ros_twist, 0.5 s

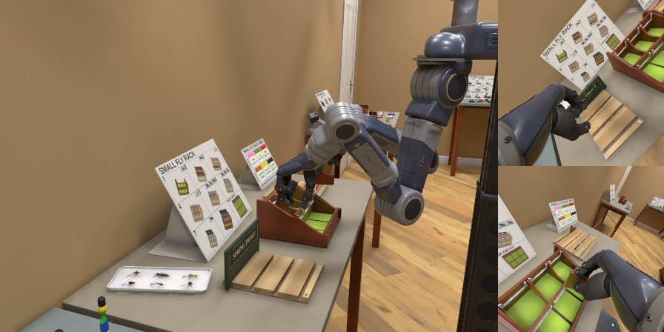R 404 54 204, 36 4 -93, 23 -97 4, 0, tips 15 38 125, 25 52 126, 7 55 125, -10 42 56, -22 41 51. L 376 394 219, 0 0 -100, -97 24 0, 24, tips 15 -27 124, 23 -66 126, 7 -66 125, -10 -40 66, -22 -39 59. Base. Camera 112 1344 576, 37 -89 -26, -93 -38 0

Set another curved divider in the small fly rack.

right_twist: {linear: {x: -0.027, y: 0.080, z: -0.121}, angular: {x: -0.01, y: 0.02, z: -0.42}}
right_gripper: {position: 0.000}
right_thumb: {thumb_x: 0.000, thumb_y: 0.000, thumb_z: 0.000}
right_index: {index_x: 0.000, index_y: 0.000, index_z: 0.000}
right_middle: {middle_x: 0.000, middle_y: 0.000, middle_z: 0.000}
right_ring: {ring_x: 0.000, ring_y: 0.000, ring_z: 0.000}
right_little: {little_x: 0.000, little_y: 0.000, little_z: 0.000}
left_twist: {linear: {x: 0.000, y: 0.001, z: 0.000}, angular: {x: 0.00, y: 0.00, z: 0.00}}
left_gripper: {position: 0.024}
left_thumb: {thumb_x: 0.000, thumb_y: 0.000, thumb_z: 0.000}
left_index: {index_x: 0.000, index_y: 0.000, index_z: 0.000}
left_middle: {middle_x: 0.000, middle_y: 0.000, middle_z: 0.000}
left_ring: {ring_x: 0.000, ring_y: 0.000, ring_z: 0.000}
left_little: {little_x: 0.000, little_y: 0.000, little_z: 0.000}
cmd_vel: {linear: {x: 0.000, y: 0.000}, angular: {z: 0.000}}
